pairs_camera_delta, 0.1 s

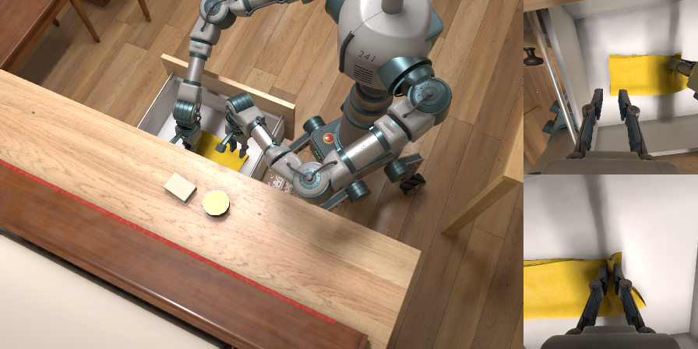R -249 -86 1681, -6 51 86, -82 -51 25, 9. L -76 -78 1538, -7 52 85, -80 -54 26, 26. Base. Camera 2112, -5 -37 -93

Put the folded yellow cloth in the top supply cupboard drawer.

R: position x=-10 y=-6 z=+2 rotation rx=+0.4 ry=-0.1 rz=+0.0 grip=-4 | L: position x=+0 y=+0 z=+0 | base forward=+0 left=+0 turn_left=+0.0
